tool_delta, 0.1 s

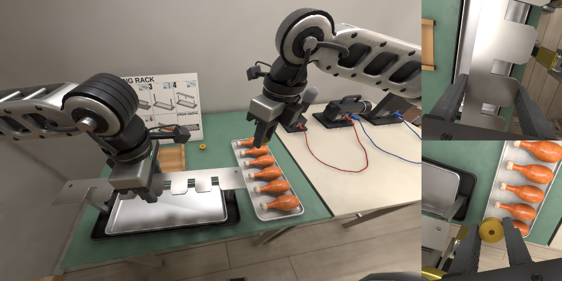R 130 251 247, 0 100 0, 79 0 61, 28. L -131 305 155, 0 100 0, 10 0 -100, 58. Base. Head -4 46. Camera 497, 0 72 70, 100 0 0

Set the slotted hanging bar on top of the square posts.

R500489501500500449490 L500500499500500499490 B500500500 E500499
